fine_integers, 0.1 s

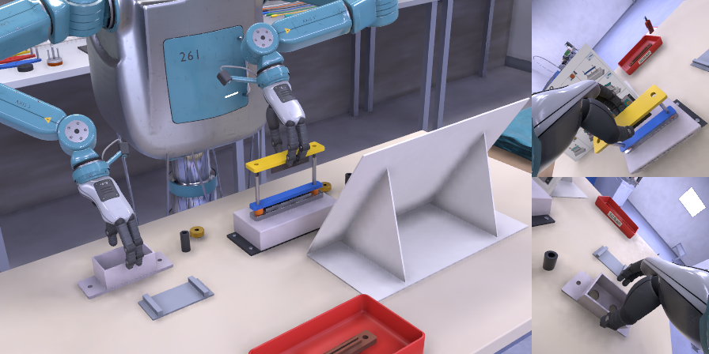R 380 -340 57, 0 0 -100, 100 1 0, 73, tips 15 2 125, 24 91 125, 7 91 126. L 421 0 168, 0 0 -100, -100 0 0, 29, tips 15 -24 124, 24 -68 125, 6 -68 125. Base. Camera 1405 -694 713, -75 49 -44, 56 83 -3
37994,-34017,5738,-22058,-22355,1,7344,1459,244,12476,2391,9101,12527,686,9075,12566,42139,-30,16769,22235,-22173,-7,2890,1514,-2393,12404,2369,-6779,12537,646,-6787,12525,0,0,0

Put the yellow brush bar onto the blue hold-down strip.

37995,-34020,4438,-22074,-22358,5,7286,1466,337,12477,2392,9071,12546,683,9094,12568,42138,-31,16169,22230,-22169,-7,1443,1620,-3883,12043,2267,-5927,12337,602,-6073,12226,-3,-1,0
